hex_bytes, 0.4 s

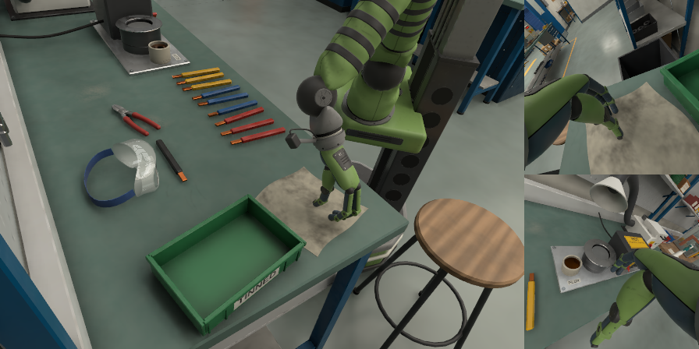R -167 383 1299, 0 100 0, -98 0 21, 118, tips 15 -28 141, 23 110 144, 6 110 144. L 192 573 525, -5 100 5, -74 -7 67, 31, tips 15 -18 147, 23 -64 144, 6 -64 144. Camera 599, 6 68 73, 100 -9 0

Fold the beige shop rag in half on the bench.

8008008008008008000008008008008008008008008008007F77EC8E9800800800BC3800800800800800800800800800
